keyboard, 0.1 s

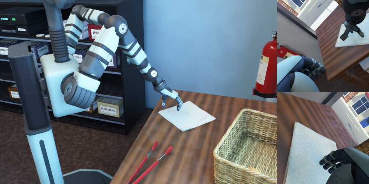R 140 631 1056, 1 100 0, 98 -1 -18, 54, tips 13 5 105, 18 72 105, 4 73 105, -11 73 102. L -28 467 1253, 1 100 0, -100 1 9, 62, tips 12 -2 104, 18 -77 106, 4 -76 105, -10 -77 102. Camera 673, -2 46 89, 100 4 0

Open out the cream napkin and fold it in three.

R> a3 f1 w1 e2 x13 thumb 0 8 -1 index 0 -4 0 middle 0 -1 0
